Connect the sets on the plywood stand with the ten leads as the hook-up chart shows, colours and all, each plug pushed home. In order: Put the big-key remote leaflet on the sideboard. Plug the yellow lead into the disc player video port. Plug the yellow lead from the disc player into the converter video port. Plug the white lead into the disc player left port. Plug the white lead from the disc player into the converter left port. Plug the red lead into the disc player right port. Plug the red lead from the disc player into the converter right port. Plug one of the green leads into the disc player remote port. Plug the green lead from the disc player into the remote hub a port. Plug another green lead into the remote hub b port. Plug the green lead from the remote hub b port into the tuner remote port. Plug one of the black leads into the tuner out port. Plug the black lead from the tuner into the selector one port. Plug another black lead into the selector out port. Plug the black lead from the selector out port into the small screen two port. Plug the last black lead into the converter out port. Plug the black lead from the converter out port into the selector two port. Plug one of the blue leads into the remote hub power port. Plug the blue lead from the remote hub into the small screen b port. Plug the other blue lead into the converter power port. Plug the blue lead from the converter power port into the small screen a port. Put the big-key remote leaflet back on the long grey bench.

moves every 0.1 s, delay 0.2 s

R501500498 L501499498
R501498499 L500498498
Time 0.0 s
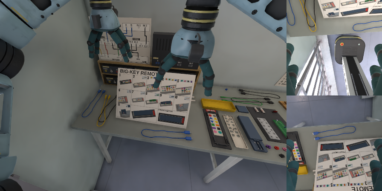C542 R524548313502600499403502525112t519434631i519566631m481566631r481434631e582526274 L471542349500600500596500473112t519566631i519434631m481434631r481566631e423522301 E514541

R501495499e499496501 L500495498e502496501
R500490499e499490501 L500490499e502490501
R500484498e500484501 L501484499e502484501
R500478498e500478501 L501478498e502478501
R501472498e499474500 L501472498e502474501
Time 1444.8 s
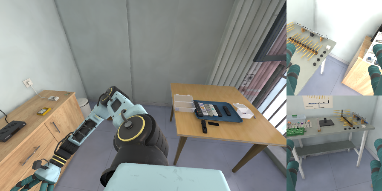C535 R396635273468517407405501532112t519434631i519566631m481567631r481434631e471576345 L367586149411537474467485593111t519563631i519436631m481437631r481563631e466554104 E414536

B557488492
B556489493
B555489493
B554489493
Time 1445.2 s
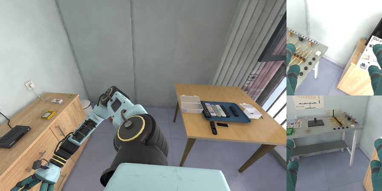C535 R396635273468517407405501532112t519434631i519566631m481567631r481434631e474576344 L367586149411537474467485593111t519563631i519436631m481437631r481563631e470554103 E414536

B553490493
B551491493
B548491494
B545491494
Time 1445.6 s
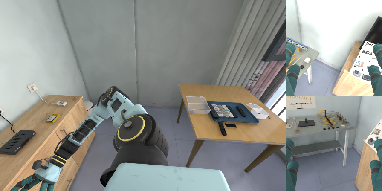C536 R396635273468517407405501532112t519434631i519566631m481567631r481434631e474576344 L367586149411537474467485593111t519563631i519436631m481437631r481563631e470554103 E414536

B543491494
B541492495
B538493496
B534493496
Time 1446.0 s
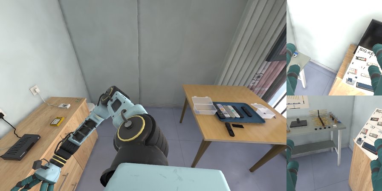C535 R396635273468517407405501532112t519434631i519566631m481567631r481434631e474575344 L367586149411537474467485593111t519563631i519436631m481437631r481563631e469554103 E414536

B531494496
B528495496
B525495496
B521496497
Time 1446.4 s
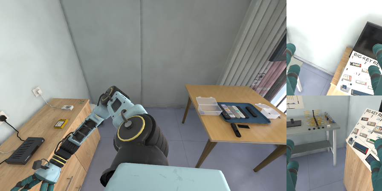C536 R396635273468517407405501532112t519434631i519566631m481567631r481434631e473575344 L367586149411537474467485593111t519563631i519436631m481437631r481563631e469554103 E414536

B518497498
B514497498
B510498499
B506499499
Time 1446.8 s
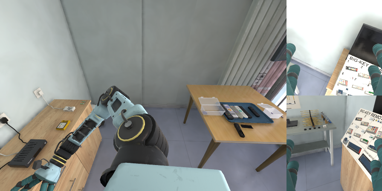C536 R396635273468517407405501532112t519434631i519566631m481567631r481434631e473575345 L367586149411537474467485593111t519563631i519436631m481437631r481563631e468554103 E414536

hold
hold
hold
hold
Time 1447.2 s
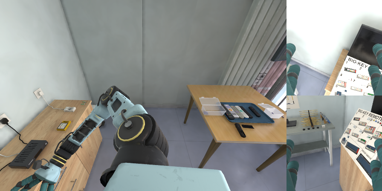C536 R396635273468517407405501532112t519434631i519566631m481567631r481434631e472575345 L367586149411537474467485593111t519563631i519436631m481437631r481563631e467554104 E414536

hold
hold
hold
hold
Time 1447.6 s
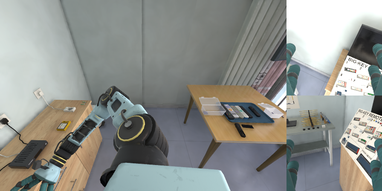C535 R396635273468517407405501532112t519434631i519566631m481567631r481434631e471576345 L367586149411537474467485593111t519563631i519436631m481437631r481563631e466554104 E414536

hold
E506500
E524502
E551506
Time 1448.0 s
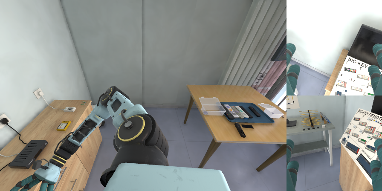C535 R396635273468517407406501533112t519434631i519566631m481567631r481434631e472576345 L367586149411537475467485593111t519563631i519436631m481437631r481563631e466554104 E414536

E581509
E609512
E633515
E650517
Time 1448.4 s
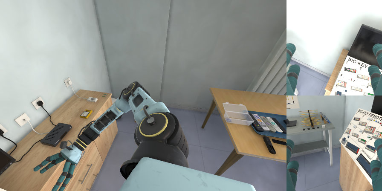C537 R415634302442517420419501559112t519434631i519566631m481567631r481434631e508575348 L350586192407537502496485599111t519563631i519436631m481437631r481563631e431553120 E432537

E659518
E659518
E651517
E635515
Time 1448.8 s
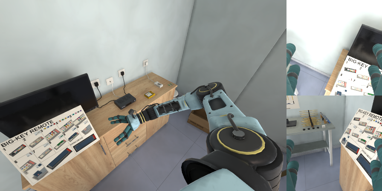C542 R481632340405517474474501597112t519434631i519566631m481567631r481434631e583573318 L361584294429537560559485580111t519563631i519436631m481437631r481563631e380552187 E470542

E613513
E584510
E552506
hold
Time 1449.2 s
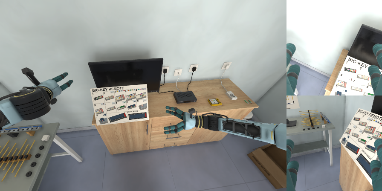C545 R536631336404517522522501597112t519434631i519566631m481567631r481434631e616572269 L410583352465537586589485542111t519563631i519436631m481437631r481563631e375550249 E498545

hold
hold
hold
hold
